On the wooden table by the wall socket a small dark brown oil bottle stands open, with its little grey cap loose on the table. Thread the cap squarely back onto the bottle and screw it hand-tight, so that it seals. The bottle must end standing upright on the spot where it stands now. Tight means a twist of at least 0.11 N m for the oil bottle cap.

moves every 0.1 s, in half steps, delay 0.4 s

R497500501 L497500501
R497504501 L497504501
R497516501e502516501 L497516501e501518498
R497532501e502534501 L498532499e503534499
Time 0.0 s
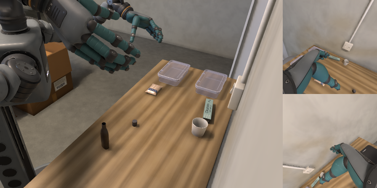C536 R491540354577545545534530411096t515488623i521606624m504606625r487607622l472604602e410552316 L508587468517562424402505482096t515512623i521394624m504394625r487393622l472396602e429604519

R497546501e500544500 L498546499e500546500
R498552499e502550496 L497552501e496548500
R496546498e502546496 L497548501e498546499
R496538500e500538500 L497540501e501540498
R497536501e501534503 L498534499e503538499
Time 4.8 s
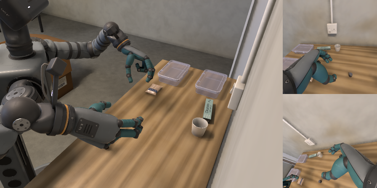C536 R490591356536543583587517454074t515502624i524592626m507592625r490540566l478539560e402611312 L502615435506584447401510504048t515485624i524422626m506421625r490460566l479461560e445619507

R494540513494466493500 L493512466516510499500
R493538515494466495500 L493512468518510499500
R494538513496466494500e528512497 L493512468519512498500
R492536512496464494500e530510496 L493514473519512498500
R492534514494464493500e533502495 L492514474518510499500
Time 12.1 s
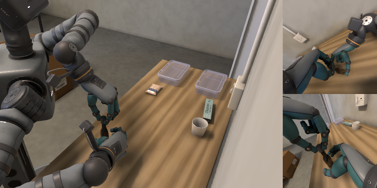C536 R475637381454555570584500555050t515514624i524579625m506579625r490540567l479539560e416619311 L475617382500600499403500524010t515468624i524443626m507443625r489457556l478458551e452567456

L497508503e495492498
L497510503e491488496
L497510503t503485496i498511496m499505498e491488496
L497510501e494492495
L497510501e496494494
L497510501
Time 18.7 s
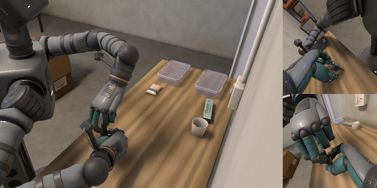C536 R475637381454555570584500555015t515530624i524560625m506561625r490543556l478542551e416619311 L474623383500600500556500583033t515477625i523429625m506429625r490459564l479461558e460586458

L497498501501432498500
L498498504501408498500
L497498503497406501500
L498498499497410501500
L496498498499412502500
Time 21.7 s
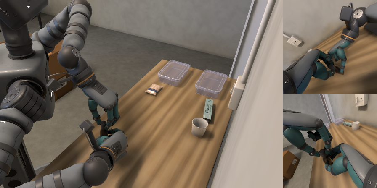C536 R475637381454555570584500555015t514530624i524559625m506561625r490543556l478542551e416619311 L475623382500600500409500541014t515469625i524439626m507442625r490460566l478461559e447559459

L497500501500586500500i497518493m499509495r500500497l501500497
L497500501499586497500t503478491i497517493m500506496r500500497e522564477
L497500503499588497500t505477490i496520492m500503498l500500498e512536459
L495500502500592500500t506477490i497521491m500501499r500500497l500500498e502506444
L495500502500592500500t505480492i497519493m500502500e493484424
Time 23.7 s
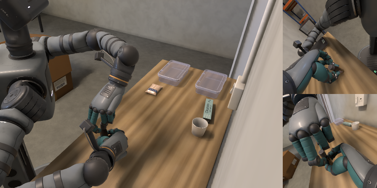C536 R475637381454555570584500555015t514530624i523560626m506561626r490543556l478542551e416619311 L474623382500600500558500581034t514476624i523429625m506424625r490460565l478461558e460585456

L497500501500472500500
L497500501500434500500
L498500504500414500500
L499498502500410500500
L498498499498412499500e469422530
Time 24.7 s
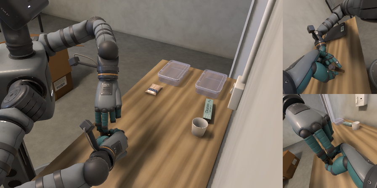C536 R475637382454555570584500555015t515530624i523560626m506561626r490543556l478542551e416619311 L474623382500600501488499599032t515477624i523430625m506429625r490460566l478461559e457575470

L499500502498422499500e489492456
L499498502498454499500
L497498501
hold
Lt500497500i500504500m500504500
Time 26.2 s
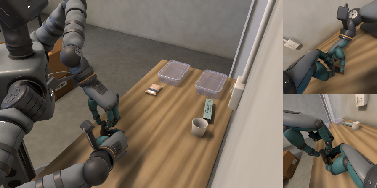C536 R475637381454555570584500555015t515530624i523560626m506561626r490543556l478542551e416619311 L475623382500600500410500543016t515470624i523439625m506439625r490460566l478461559e442554458

L497500501500586500500t502477492i498511496m499508495r500500497l501500497
L497498501500584500500
L496498500500584500500t502478492i498512496m499509496r500500497
L496498500499584497500t502476491i497514495m500510495r500500497l500500498
L495500502499586497500t502475490i497515494m500511495l500500498e527568479
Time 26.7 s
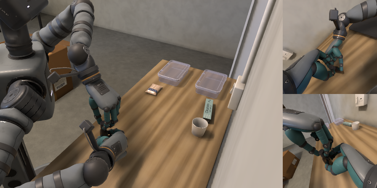C536 R475637381454555570584500555015t515530624i523560626m506561626r490543556l478542551e416619311 L474623382499600500428500569012t516469624i524441625m506443625r490460566l479461559e449561466

L497500503500588500500t502474490i497516494r500500497l500499498e515542463
L497500503500590500500t502474489r500500497l500499498e506516443
L495500502501590498500t502476491i497514495m499510495e498502427
L495500502501564498500t501489497i498506498m500505498r499500500
Rt502518494i499490496m500491496 L497498503500528500500t501500500i499499500m500500499r500500502l500501501
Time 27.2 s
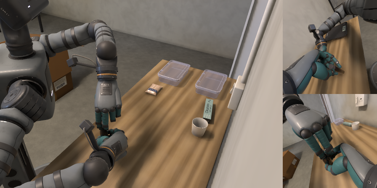C536 R475637382454555570584500555015t515530624i523559626m506561626r490543556l478542551e416619311 L474623382500600500499500600009t516467624i524441626m506444625r491460561l479460555e460582470

Lt501501500i500498500m500499500
Lt500501500i500498500m500498500
L497500501t500502500i500498500m500498500
Lt500503500i500496500m500496500
Lt500509500i500491500m500488500r500500502l500500502
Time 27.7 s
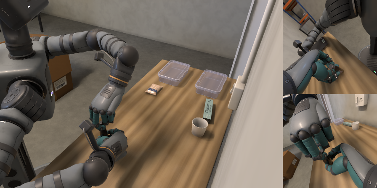C536 R475637381454555570584500555015t515530624i523559626m507561626r490543556l478542551e416619311 L474623382499600500558500581011t515468624i524441626m506443625r490460559l479460553e460585457

Lt500507500i499492500m500486500l501501502
Lm500491500l501501503
Lm500498501r500500502
Ll500500502
Lm500502500r499500502
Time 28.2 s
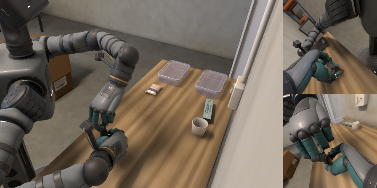C536 R475637381454555570584500555015t515529624i524559625m507560625r490543556l478542551e416619311 L474623382499600500558500581021t516472625i524435626m506437625r491460561l478461555e460585456

Ll500500501
Lr500500502l500500501e502512496
hold
L497500501501476498500r500499501l500499501e503510521
L499500502501438498500
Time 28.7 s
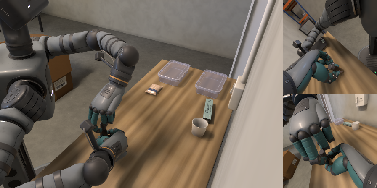C536 R475637381454555570584500555015t515529624i524559625m507560625r490543556l478542551e416619311 L474623382499600500558500581033t515477624i523430626m506429625r490460564l479461558e460585456

L499498502498416499500
L497498501498410499500e480440554
L498498499500410500500
L498498499499412502500
L497498501497416501500e449404488
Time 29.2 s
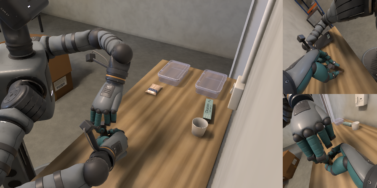C536 R475637381454555570584500555015t515529624i524559625m507560625r490543556l478542551e416618311 L474623382500600501531499595032t515477624i523430626m506430625r490460566l479461559e461586462

L498498504498418499500
L497500503500416500500e442426449
L497500501499414502500e465464447
L500498500497420501500e487492452
L500498500498452499500
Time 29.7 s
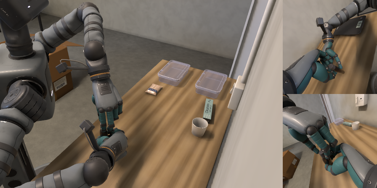C536 R475637381454555570584500555015t515529624i524559625m507560625r490543556l478542551e416619311 L474623382500600501452500588032t515477624i523430626m506430625r490460566l479461560e451564469

L497498501498484499500
hold
L497500503500500500500
hold
L497500501
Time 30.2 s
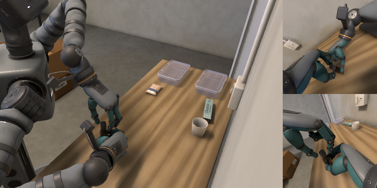C536 R475637381454555570584500555015t515529624i524559625m507560625r490543556l478542551e416619311 L475623382500600500410500544032t515477624i523430626m506430625r490460566l479461560e442554458

hold
L499502497e512512497
Rt503519494i498491497m499492497 L498504495t500496500i500505500m500503500e517516497
Lt500495500i500507500m500505500
L497500501t500495500i500507499
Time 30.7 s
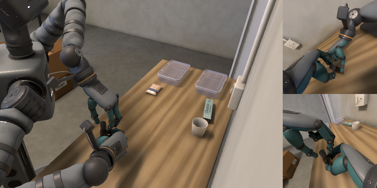C536 R475637381454555570584500555015t515529624i524559625m507560625r490543556l478542551e416619311 L475623382500600500410500543032t515477624i523430626m506430625r490460566l479461560e442554458

Lt500495500i500507499m500505500
Lt499496500i500506500m500505500
Lt499496500m500505500
Lt500496500i500505500m500505500
Lt500500499i500502500m500505500
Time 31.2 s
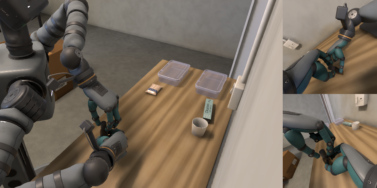C536 R475637381454555570584500555015t515529624i523559625m507560625r490543556l478542551e416619311 L475624382500600500410500543022t516472624i523437625m506434625r490460566l479461560e444556458

L497500501500506500500m500505500
L497500501500528500500t500497499i500502499m500500499e530532527
L497500501500548500500t501484497i499507498m500503498r500500498l500500499
L499500502500556500500t502475492i498511496m500507496r500500497l500500497
L497498501500556500500t502474491i497513495m500510495l501500497
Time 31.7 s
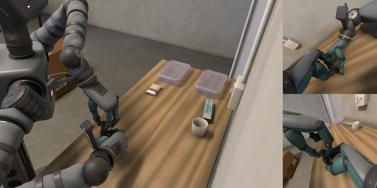C536 R475637381454555570584500555015t515530624i523559625m507560625r490543556l478542551e416619311 L475624382500600500410500544014t515470625i524442626m506441626r490460566l479461560e444556458

L496498500500546500500t501480493i497512496m500509496r500500497
L497498501498536499500t501481493r500500497l501499498
L497498501498530499500m499509496l500500498
L497500501500530500500r500500497l500500498e509518504
L497500501501530498500l500500498
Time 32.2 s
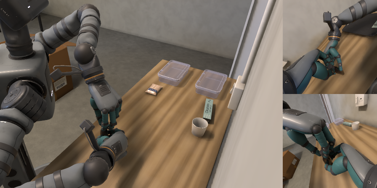C536 R475637382454555570584500555015t516529624i523559625m507560625r490543556l478542551e416619311 L474624382499600500438499579010t516467624i524442626m507441625r490460563l479461557e452566467

L497498501501530498500
L497498501500530500500r500499497l500499498
L497500501500530500500
L497500501500530500500
Rt501519494 L497498501500530500500t500481493i498512495r500499499l500499499e507514490
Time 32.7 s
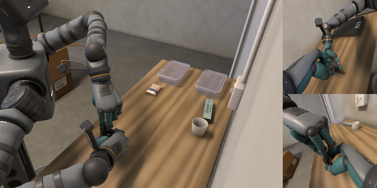C536 R475637381454555570584500555015t516529624i523559625m507560625r490543556l478542551e416619311 L474624381500600500466500594010t516467624i523442626m506441625r490460559l479460554e456574471

L497498501500530500500e503504488
L497498501500530500500e504506486
L497500501500530500500i498511496r499499499
L497500501498530499500e506514483
L496500500500530500500e500502480
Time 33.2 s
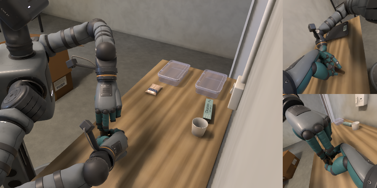C536 R475637381454555570584500555015t516529624i523559625m507560625r490543556l478542551e416619311 L474624381500600500492500600010t515467624i524443626m506442625r490458557l478459552e459579470

L496498500501530498500
L497498501501530498500e503508475
L497500503500530500500e502506477
L497500503500530500500
L497500501500530500500
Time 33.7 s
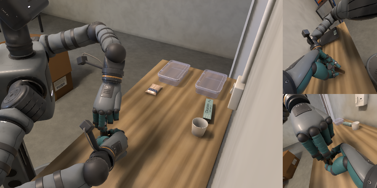C536 R475637381454555570584500555015t515529624i523559625m507560625r490543556l478542551e416619311 L474624381500600500520500598009t515467624i524443626m506442625r490458556l478458551e459581467

L497498501500530500500
L497498501500528500500
L497500501500516500500t501478492i497512495m500510495r500499500
Lt500476490i497514494
L497498503t500473489i496515493m499512494
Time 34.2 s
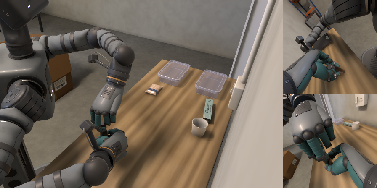C536 R475637381454555570584500555015t515529624i523559625m507560625r490543556l478542551e416618311 L474624381500600500547500588009t516467624i524443626m506442625r490458556l478458551e460584460

hold
L497498501500502500500
L499498502500512500500
Rt500519494i499492497m499493497 L499498502499518497500
hold
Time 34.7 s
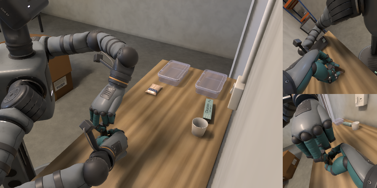C536 R475637382454555570584500555015t515529624i523559625m507560625r490543556l478542551e416618311 L474624381500600500556500583009t516467624i524443625m506442625r490457556l478458551e460586457

L497500503500504500500
hold
hold
Lt499473489m500511495
hold
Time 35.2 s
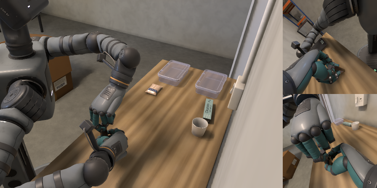C536 R475637381454555570584500555015t516529624i524559625m506560625r490543556l478542551e416618311 L474624381500600500563500578009t517467624i523443625m505443625r490457556l478458551e460586454

hold
hold
L497498503500504500500t498473489i498515494
hold
hold
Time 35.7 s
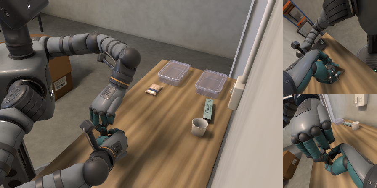C536 R475637381454555570584500555015t516529624i524559625m506560625r490543556l478542551e416618311 L474624382500600500563500578009t516467624i523443625m505443625r490457556l478458551e460587454

hold
Rt499519494
Lt497474489m501511494
hold
hold
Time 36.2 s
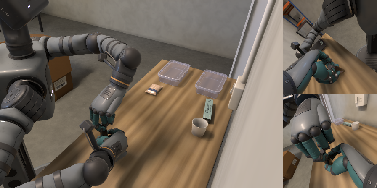C536 R475637381454555570584500555015t516529624i524559625m506560625r490543556l478542551e416618311 L474624382500600500564500577009t516467624i523443625m505443625r490457556l478458551e460587454

R501498503500484500500
R502498505500468500500
R503500508500464500500
R501500507500466500500
R498498504500478500500t498519494m500495498
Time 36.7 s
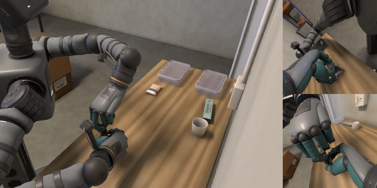C536 R475637382453555570583500556015t515529624i524559625m506560625r490543556l478542551e416618311 L474624382500600500564500577009t516467624i524443625m506442625r490457556l478458551e460587454

hold
hold
hold
Lt496474489
hold
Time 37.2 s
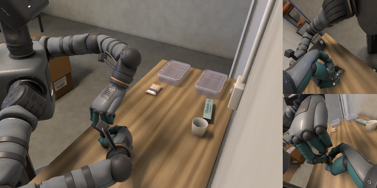C536 R475637382437554555566500576015t515529624i523559625m506559625r490543556l478542551e431612310 L474624382500600500564500577009t516467624i524442626m506443625r490457556l478458551e460587454

hold
hold
hold
R497500501
hold
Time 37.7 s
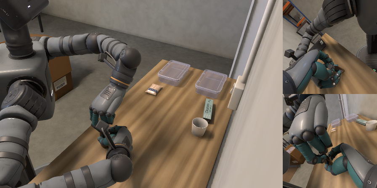C536 R475637382437554555566500575015t515529624i523559625m506559624r490543556l478542551e431612310 L474624382500600500564500577009t515467624i524442626m506442625r490457556l478458551e460587454

R497500503
hold
hold
R497500501498486499500
R498500504498478499500
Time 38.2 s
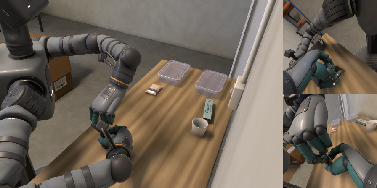C536 R475637382437554555566500575015t515529624i523559625m506559624r490543556l478542551e431612310 L474624382500600500564500577009t515467624i524442626m506442625r490457556l478458551e460587454

R500500504501484498500t497520493m500496499
hold
R496498500500498500500
hold
R497500503
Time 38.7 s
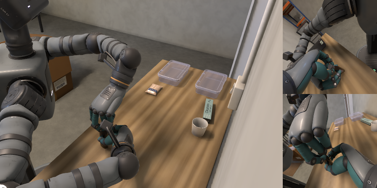C536 R475637382432555548558500582015t515529624i524559625m506559624r490543556l478542551e436608310 L474624382500600500564500577009t515467624i524442626m506443625r490457556l478458551e460587454

hold
Rt499515496i499494498m500496499 Lt497480493i498512495m500508496
R497500501t499505499i500498500m500499500 Lt499493498i499504499m500503499
Rt500499500i500501500m500501500 Lt500501500i500499500m500499500
Rt500499500i500501500 Lt500501500
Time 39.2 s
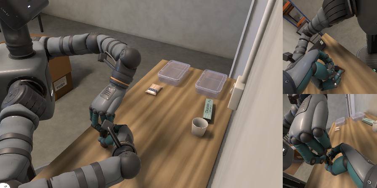C536 R475637382431555548557500582015t514529624i524559625m506560625r490543556l478542551e436608310 L474624382500600500564500577009t515467624i524442626m506443625r490457556l478458551e460587454

Rt500498500i500502500m500502500 Lt499501500i500499500m500498500
Rt500498500i500502500m500503500 Lt499502500i499498500m500497500
Rt500495500i500507500m500507500r500499502l500499501 Lt499505500i500493500m500494500r500501501l500501501
Rt500491500i500512500m500512500r500497503 Lt499510500i500487499m500487500r500500503l500500503
Rt500488500i500516500m500515500r500498506l501498505 Lt499512500i500486499m500486500r500502505l501502505
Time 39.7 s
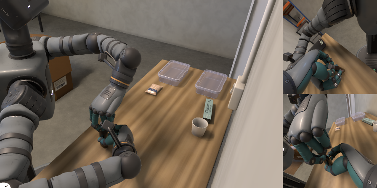C536 R475637382431555548557500582019t515527625i524561625m507561625r490543556l478542551e436608310 L474624382500600500564500577013t516469625i524440626m506441625r490457556l478458551e460587454

Rt500492500r500499504l501499504 Li500491499r500501503l500501503
Rr500500503l501499506 Lt500504500r500503504l501502504
Rr500501504 Lr500502504
Rl501499504 Ll501501503
Rl500500502
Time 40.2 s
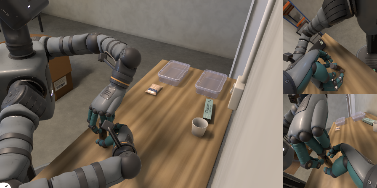C536 R475637382431555548557500582044t514517625i524576626m507576625r490540560l478540554e437608310 L474624382500600500564500577038t515479625i524426625m506427625r490458560l478460555e460587453

R500498500t501498500i500502500m500502500r500500502l500500501 L497498501500498500500t500502499i500498500m500498500r500499502l500500501
R507490494t501492500i500507500m500508500 L497490501500484500500t500506499i500494500m500494500e497484512
R517480486t500488500i500512500m500512500r500499501 L497478501500470500500t500506500
R530470478 L497462503498464499500
R539462472 L497448503498462499500e489458528
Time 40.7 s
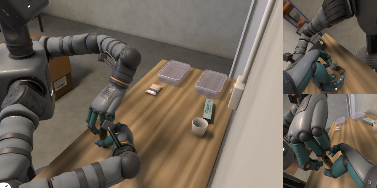C536 R475637382431555548557500582050t514514625i524579625m507579625r490541565l479539559e437608310 L474624382500600500564500577042t515482625i524424625m506424625r490461565l479461559e460587453

R543456469 L498438510500460500500e480442528
R542454471 L495436520500462500500e476440533
R538456474 L497436527500462500500
R534460478 L497440530500462500500
R527466484 L498454528500462500500
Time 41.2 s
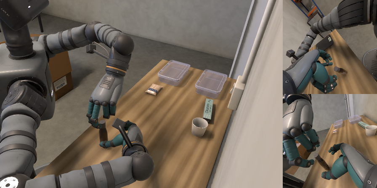C536 R483630376431555548557500582073t515503625i524591625m507591625r490540566l478539559e441605311 L474614382500600500539500592054t515488624i524419625m506418625r490460566l478461559e459579460

R519474487 L499468522500466500500
R510486493e515498505 L499484513500478500500
hold
R497500501
hold
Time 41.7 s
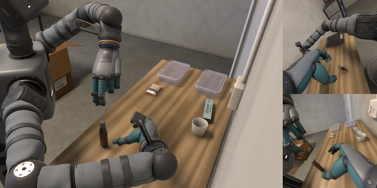C536 R493619370431555548557500582074t515502625i524592625m507591625r490540566l478539559e449598314 L474599389500600500503500600054t515488624i524418625m506418625r490460566l478461559e451565471

hold
hold
hold
hold
hold
